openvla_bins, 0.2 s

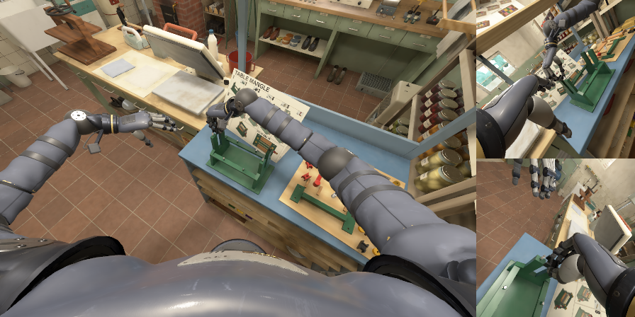R -88 -124 698, -9 47 88, -84 -50 19, 18, tips 15 29 125, 21 62 126, 3 62 125, -11 63 122, -29 73 111. L -282 -81 630, 41 34 85, -84 51 20, 96, tips 15 12 123, 21 -106 124, 4 -106 125, -13 -107 122, -28 -104 102. Base. Camera 747, 0 -52 -85

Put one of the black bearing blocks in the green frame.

128 129 129 126 127 129 10 128 128 128 128 128 128 128 128 128 128 128 128 128 128 128 128 128 128 128 128 128 255 128 128 128 128 128 128 128 128 128 128 128 128 128 128 128 128 128 128
